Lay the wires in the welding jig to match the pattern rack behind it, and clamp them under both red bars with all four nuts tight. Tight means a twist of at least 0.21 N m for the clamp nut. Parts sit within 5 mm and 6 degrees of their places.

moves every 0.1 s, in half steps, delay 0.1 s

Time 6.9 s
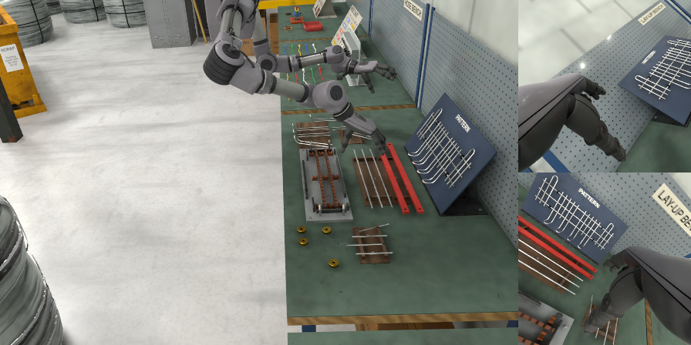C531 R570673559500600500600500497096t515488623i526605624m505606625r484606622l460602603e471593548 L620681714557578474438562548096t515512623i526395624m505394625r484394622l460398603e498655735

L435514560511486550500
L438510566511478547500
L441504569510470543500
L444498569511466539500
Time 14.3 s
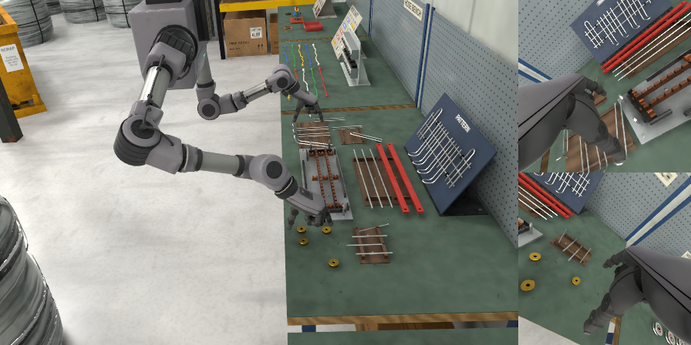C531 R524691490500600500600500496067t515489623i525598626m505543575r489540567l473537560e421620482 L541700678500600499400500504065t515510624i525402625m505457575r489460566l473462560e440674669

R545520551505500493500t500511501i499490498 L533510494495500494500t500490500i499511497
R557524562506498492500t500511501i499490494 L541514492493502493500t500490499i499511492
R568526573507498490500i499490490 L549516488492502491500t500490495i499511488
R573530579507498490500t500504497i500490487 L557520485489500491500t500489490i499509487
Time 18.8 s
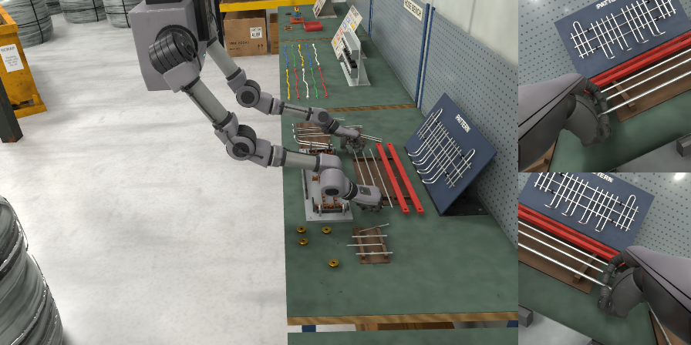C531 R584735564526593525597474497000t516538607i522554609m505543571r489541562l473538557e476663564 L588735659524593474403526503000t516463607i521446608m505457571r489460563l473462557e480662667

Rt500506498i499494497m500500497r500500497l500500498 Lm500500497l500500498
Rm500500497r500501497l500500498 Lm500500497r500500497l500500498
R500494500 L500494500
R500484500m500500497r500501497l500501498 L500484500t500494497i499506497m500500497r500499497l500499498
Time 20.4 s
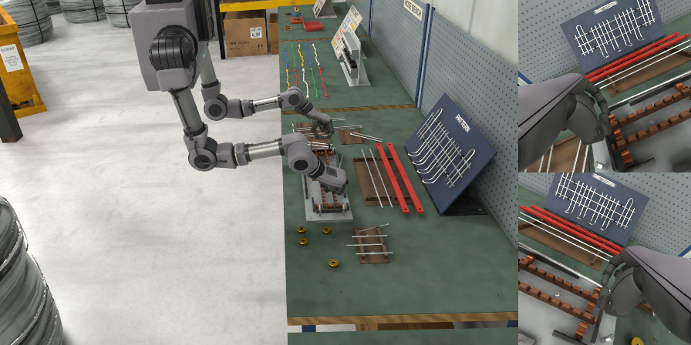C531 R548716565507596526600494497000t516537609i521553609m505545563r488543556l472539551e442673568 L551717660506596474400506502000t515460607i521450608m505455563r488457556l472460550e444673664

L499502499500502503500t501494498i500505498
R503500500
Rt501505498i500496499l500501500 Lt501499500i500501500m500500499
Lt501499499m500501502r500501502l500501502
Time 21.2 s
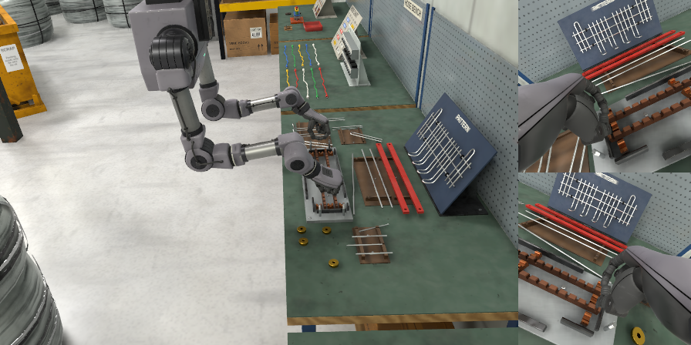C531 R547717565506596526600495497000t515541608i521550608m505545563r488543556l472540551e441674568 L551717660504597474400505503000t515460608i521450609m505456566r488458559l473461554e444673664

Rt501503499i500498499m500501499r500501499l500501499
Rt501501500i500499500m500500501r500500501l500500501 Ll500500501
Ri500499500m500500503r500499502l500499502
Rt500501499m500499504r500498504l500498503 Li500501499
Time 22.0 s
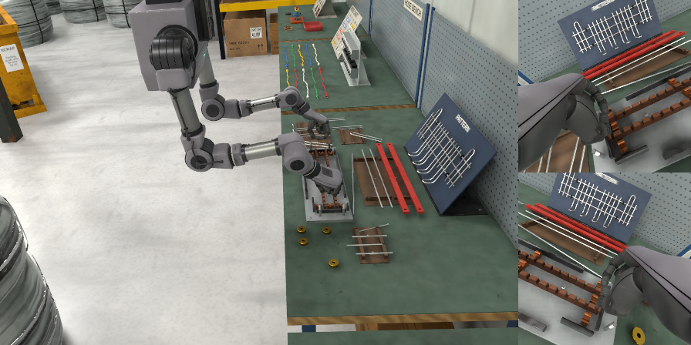C531 R547717565506596526600495497000t515540608i521551609m505544567r488541560l473539554e441674568 L551717660504597474400505503000t515460608i521450609m505456567r488459560l473461555e444673664

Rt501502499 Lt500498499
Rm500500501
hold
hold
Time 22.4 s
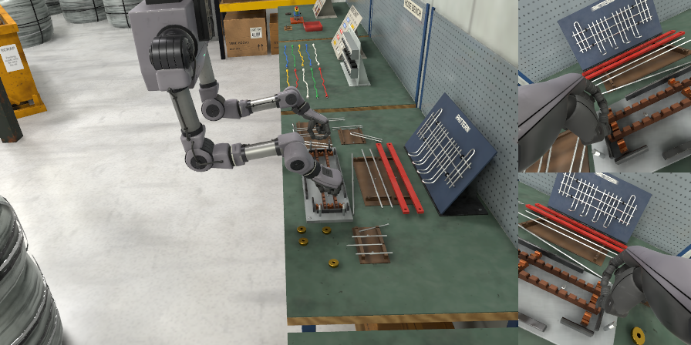C531 R547717565506596526600495497000t515540608i521551609m505544568r488541560l473539554e441674568 L551717660504597474400505503000t515460608i521450609m505456567r488459560l473461555e444673664

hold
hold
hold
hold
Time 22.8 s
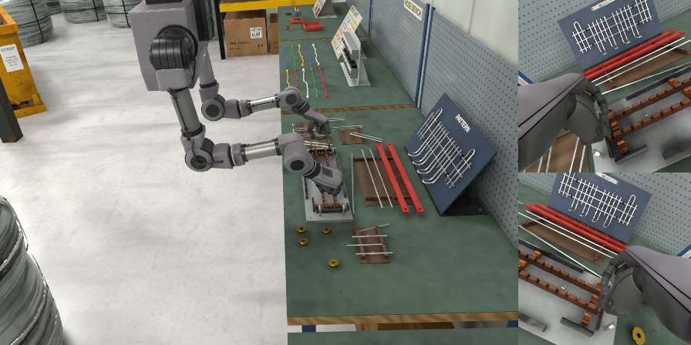C531 R547717565506596526600495497000t515540608i521551609m505544568r488541560l473539554e441674568 L551717660504597474400505503000t515460608i521450609m505456567r488459560l473461555e444673664

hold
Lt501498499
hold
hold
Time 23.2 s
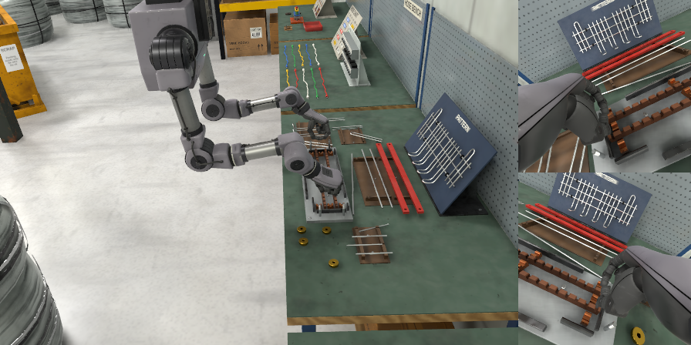C531 R547717565506596526600495497000t515540608i521551609m505544568r488541560l473539554e441674568 L551717660504597474400505503000t515460608i521450609m505456567r488459560l473461555e444673664

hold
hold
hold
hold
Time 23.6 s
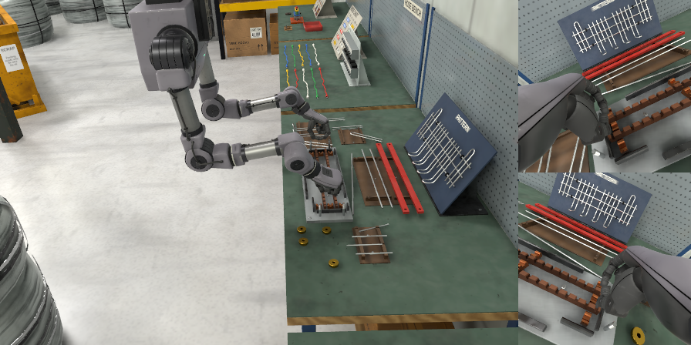C531 R547717565506596526600495497000t515540608i521551609m505544568r488541560l473539554e441674568 L551717660504597474400505503000t515460608i521450609m505456567r488459560l473461555e444673664

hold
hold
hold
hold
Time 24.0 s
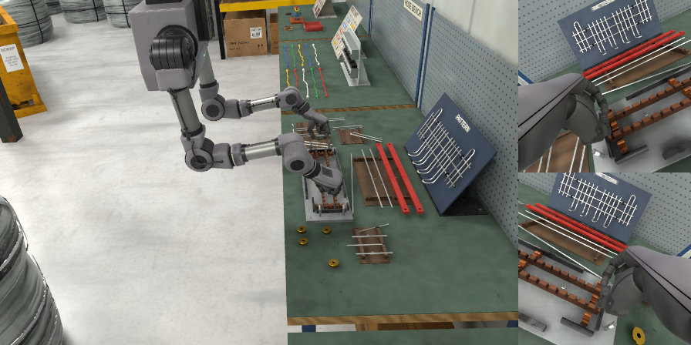C531 R547717565506596526600495497000t515540608i521551609m505544568r488541560l473539554e441674568 L551717660504597474400505503000t515460608i521450609m505456567r488459560l473461555e444673664

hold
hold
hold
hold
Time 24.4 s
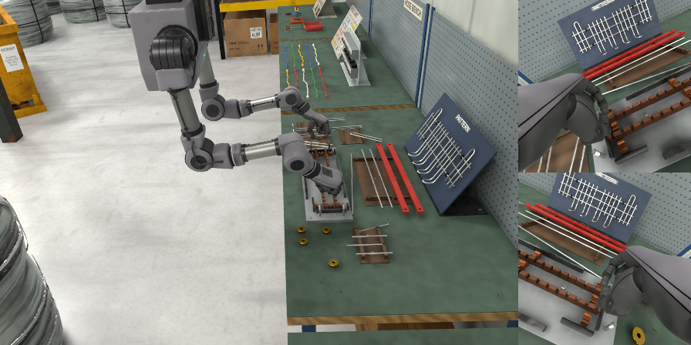C531 R547717565506596526600495497000t515540608i521551609m505544568r488541560l473539554e441674568 L551717660504597474400505503000t515460608i521450609m505456567r488459560l473461555e444673664

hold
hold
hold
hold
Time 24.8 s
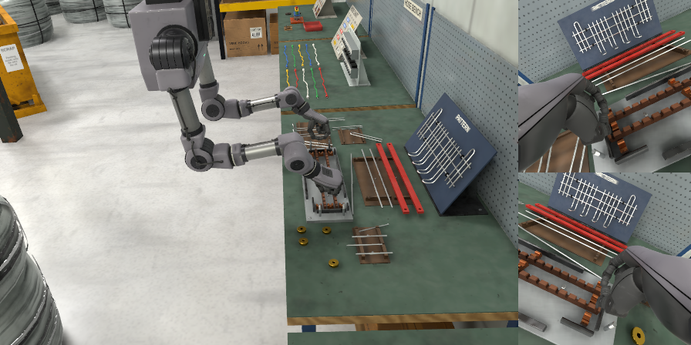C531 R547717565506596526600495497000t515540608i521551609m505544568r488541560l473539554e441674568 L551717660504597474400505503000t515460608i521450609m505456567r488459560l473461555e444673664

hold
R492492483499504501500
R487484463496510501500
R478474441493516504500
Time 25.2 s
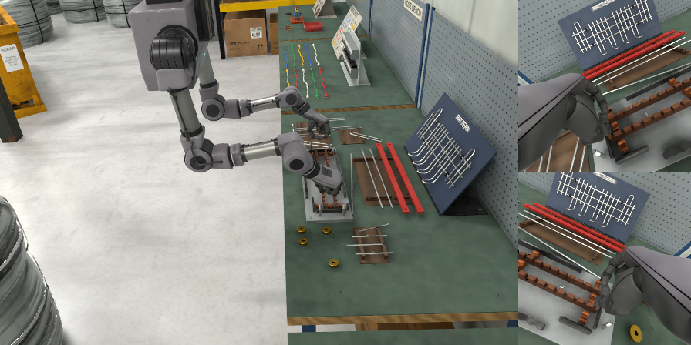C531 R546715562506597524600495494000t515540608i521551609m505544568r488541560l473539554e440674566 L551717660504597474400505503000t515460608i521450609m505456567r488459560l473461555e444673664

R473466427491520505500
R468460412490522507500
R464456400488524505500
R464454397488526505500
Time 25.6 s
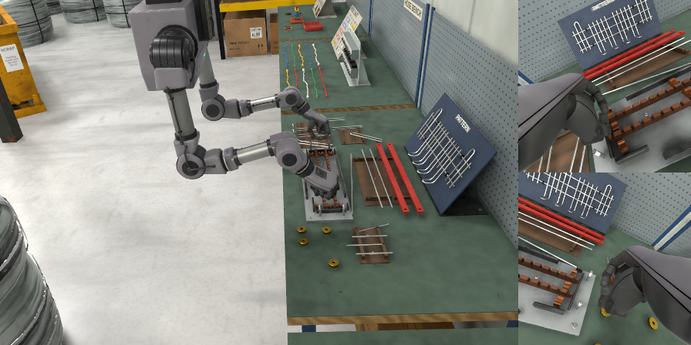C531 R540707543506598517598498479000t515540608i521551609m505544568r488541560l473539554e434674554 L551717660504596474400505503000t515460608i521450609m505456567r488459560l473461555e444673664

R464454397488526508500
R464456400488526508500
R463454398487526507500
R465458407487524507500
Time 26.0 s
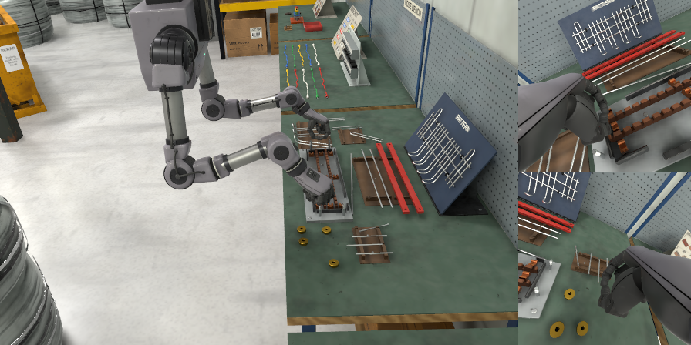C531 R532697521503600507592500460000t515540608i521551609m505544568r488541560l473539554e429669533 L551717660504596474400505503000t515460608i521450609m505456567r488459560l473461555e444673664

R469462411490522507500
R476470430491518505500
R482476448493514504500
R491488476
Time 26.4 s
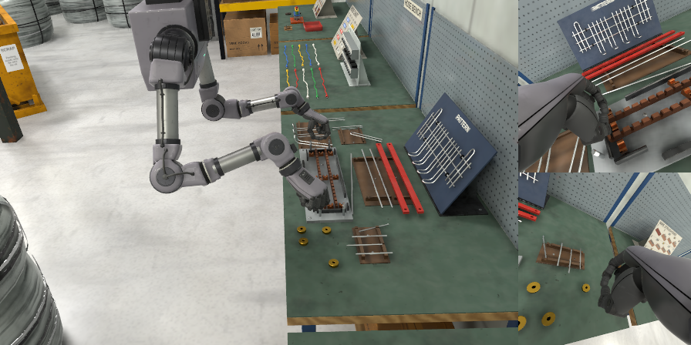C531 R527690505500600500585500448000t515540608i521551609m505544568r488541560l473539554e425660516 L551717660504596474400505503000t515460608i521450609m505456567r488459560l473461555e444673664

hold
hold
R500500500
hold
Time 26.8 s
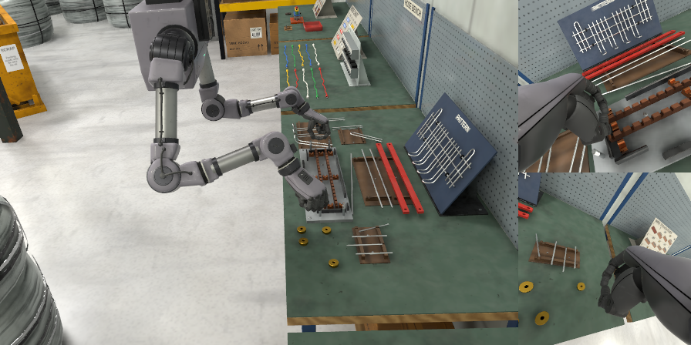C531 R526690504500600500585500447000t515540608i521551609m505544568r488541560l473539554e425659514 L551717660504597474400505503000t515460608i521450609m505456567r488459560l473461555e444673664

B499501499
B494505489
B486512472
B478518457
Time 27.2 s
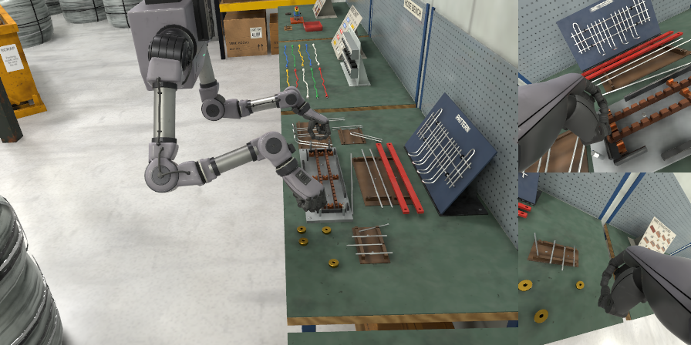C531 R520689502500600500583500444000t515540608i521551609m505544568r488541560l473539554e418659516 L550717658503596474400505507000t515460608i521450609m505456567r488459560l473461555e444673666

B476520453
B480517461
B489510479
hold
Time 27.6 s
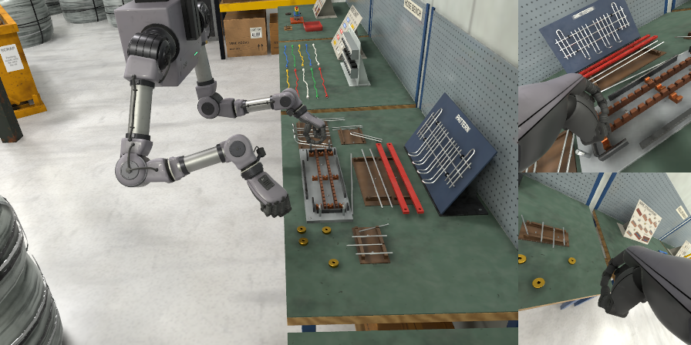C531 R498690501500600500576500435000t515540608i521551609m505544568r488541560l473539554e399659525 L545717652500597474402505518000t515460608i521450609m505456567r488459560l473461555e441673671

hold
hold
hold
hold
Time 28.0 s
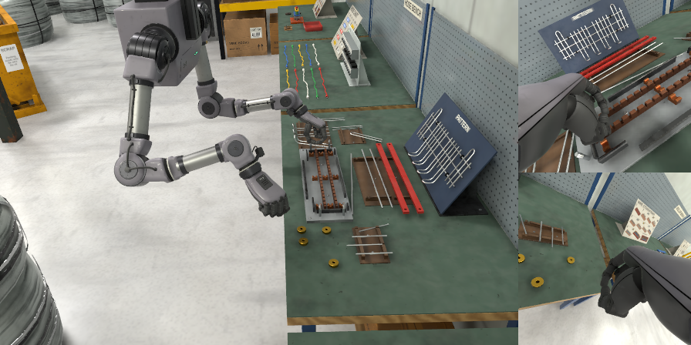C531 R499690501500600500576500436000t515540608i521551609m505544568r488541560l473539554e400659525 L546717652500597474402505518000t515460608i521450609m505456567r488459560l473461555e441673671

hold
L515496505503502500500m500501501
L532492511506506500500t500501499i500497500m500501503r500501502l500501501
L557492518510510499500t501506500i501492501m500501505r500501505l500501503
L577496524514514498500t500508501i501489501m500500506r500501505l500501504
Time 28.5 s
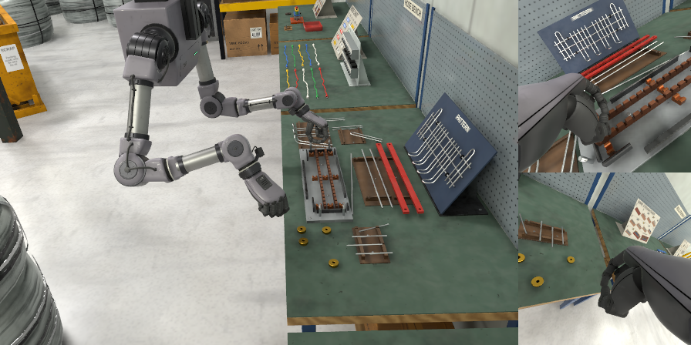C531 R499690501500600500576500436000t515540608i521551609m505544568r488541560l473539554e400659525 L550716653500597476402505521000t515461608i521449608m505457569r489459561l473462555e448673673

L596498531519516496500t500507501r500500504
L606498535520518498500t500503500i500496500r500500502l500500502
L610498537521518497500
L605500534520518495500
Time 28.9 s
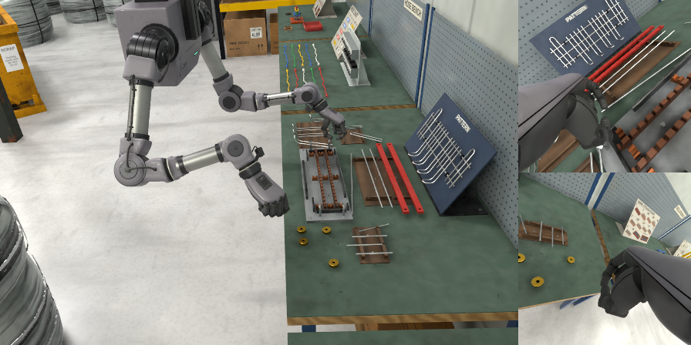C531 R499690501500600500576500436000t515540608i521551609m505544568r488541560l473539554e400659525 L571716661499599489406502533005t515468608i522439609m505457574r489460566l473462559e471666676

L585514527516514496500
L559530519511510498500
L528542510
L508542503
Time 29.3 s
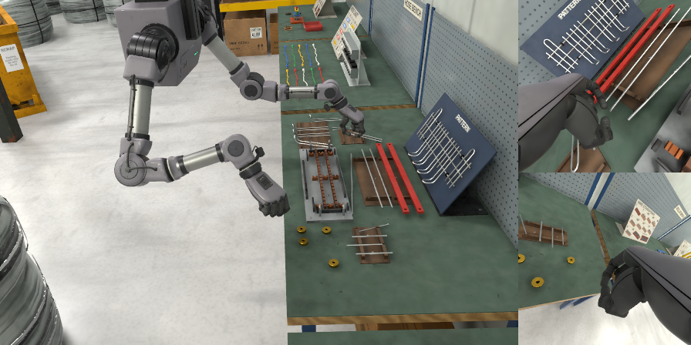C531 R499690501500600500576500436000t515540608i521551609m505544568r488541560l473539554e400659525 L587720667500600500409500542005t515468608i522439609m505457574r489460566l473462559e488656677

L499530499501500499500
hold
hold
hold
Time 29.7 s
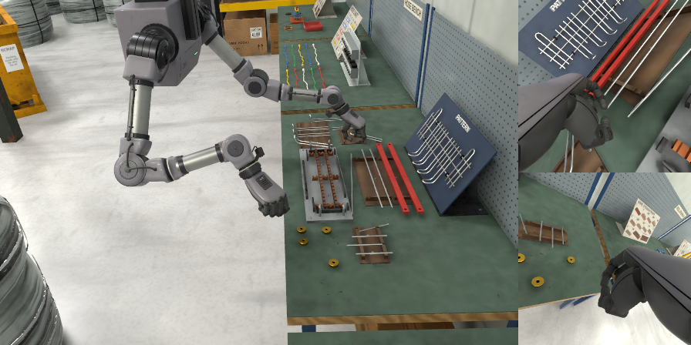C531 R499690501500600500576500436000t515540608i521551609m505544568r488541560l473539554e400659525 L587725667500600500409500542005t515468608i522439609m505457574r489460566l473462559e488656676

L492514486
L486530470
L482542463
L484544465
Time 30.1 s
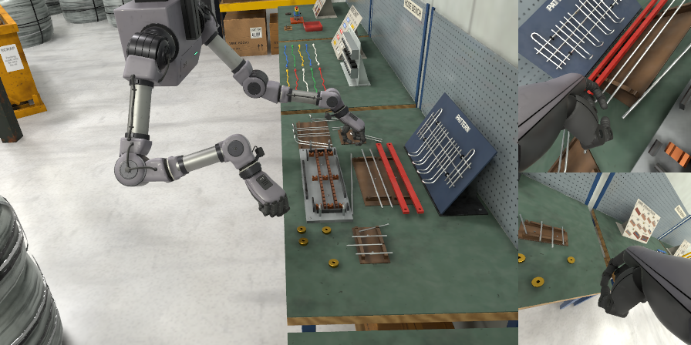C531 R499690501500600500576500436000t515540608i521551609m505544568r488541560l473539554e400659525 L585729662500600500409500542005t515468608i522439609m505457574r489460566l473462559e488656673

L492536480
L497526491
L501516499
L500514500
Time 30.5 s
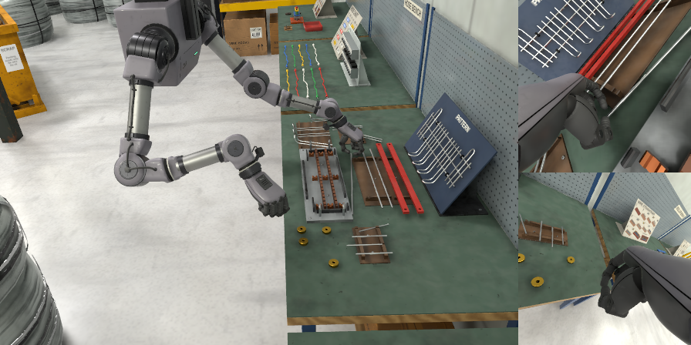C531 R499690501500600500576500436000t515540608i521551609m505544568r488541560l473539554e400659525 L584736659500600500409500542005t515468608i522439609m505457574r489460566l473462559e490654671

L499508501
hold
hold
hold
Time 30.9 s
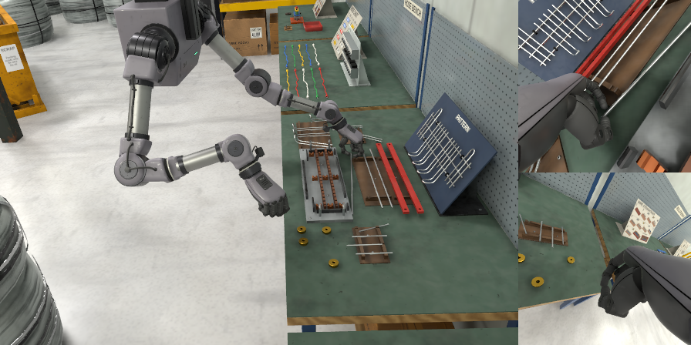C531 R499690501500600500576500436000t515540608i521551609m505544568r488541560l473539554e400659525 L584737659500600500409500542005t515468608i522439609m505457574r489460566l473462559e490653671

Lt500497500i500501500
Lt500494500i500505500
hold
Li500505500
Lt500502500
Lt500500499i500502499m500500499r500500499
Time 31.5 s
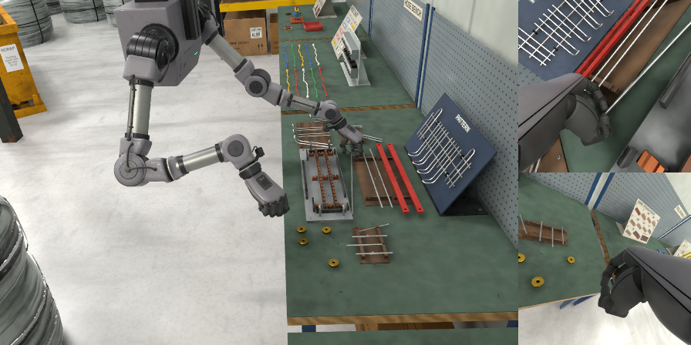C531 R499690501500600500576500436000t515540608i521551609m505544568r488541560l473539554e400659525 L584737659500600500409500542000t515463608i522444610m505457574r489460566l473462559e490653671

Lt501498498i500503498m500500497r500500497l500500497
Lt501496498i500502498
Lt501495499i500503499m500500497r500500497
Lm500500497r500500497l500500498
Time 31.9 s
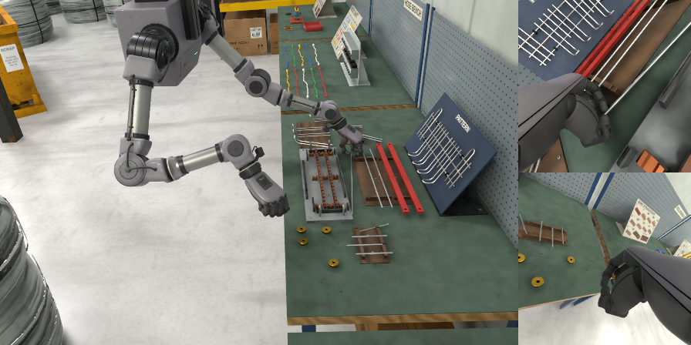C531 R499690501500600500576500436000t515540608i521551609m505544568r488541560l473539554e400659525 L584737659500600500409500542000t516464608i522445609m505457572r489460563l473462557e490653671

Lm500500497l500500498
R503502500 Lt500496498m500500497r500500497l500500498
R518506508501496499500t501500500i500502500m500500502r500499502l500500501 L501496499503500500500m500500497r500500497l500500498
R537514520503490497500t500495500i500507500m500500504r500499504l500499504 L501492499m500500497l500499498
